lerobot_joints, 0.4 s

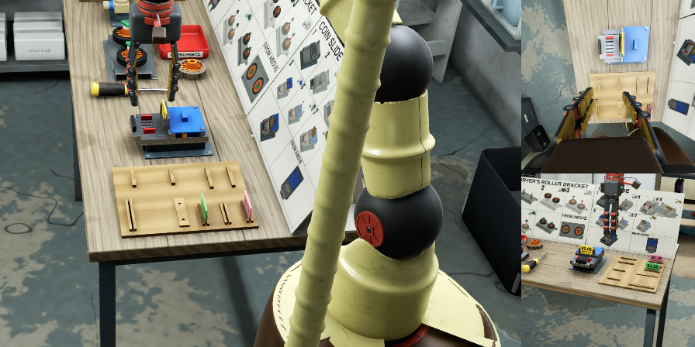R joints -8 20 25 79 0 57 27, 646 61 207, 0 1 -100, -33 -94 -1, 60. Torso joints 258. Base. Camera -655 734 1113, 65 -48 -60, -53 -84 10
{"j1.pos": -7.6, "j2.pos": 19.6, "j3.pos": 24.8, "j4.pos": 78.9, "j5.pos": -0.5, "j6.pos": 57.0, "j7.pos": 27.2, "grip.pos": 46, "t1.pos": 257.5, "forward.pos": 0.0, "left.pos": 0.0, "turn_left.pos": 0.0}

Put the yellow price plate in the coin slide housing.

{"j1.pos": -7.6, "j2.pos": 19.5, "j3.pos": 24.7, "j4.pos": 78.9, "j5.pos": -0.4, "j6.pos": 57.2, "j7.pos": 27.2, "grip.pos": 46, "t1.pos": 257.5, "forward.pos": 0.0, "left.pos": 0.0, "turn_left.pos": 0.0}
